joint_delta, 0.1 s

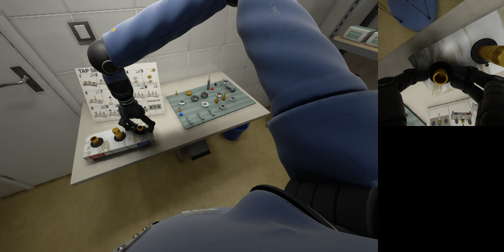R joints 112 10 -110 116 -67 14 132, 591 96 75, -1 -1 -100, 47 88 -2, 44, tips 0 -35 159, 15 32 160, -15 31 160. Torso joints 580. Base. Camera 130 -24 591, 62 -18 -77, -28 -96 0

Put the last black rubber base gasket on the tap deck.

R496500497500501494500485t500505498i500496498m500497499
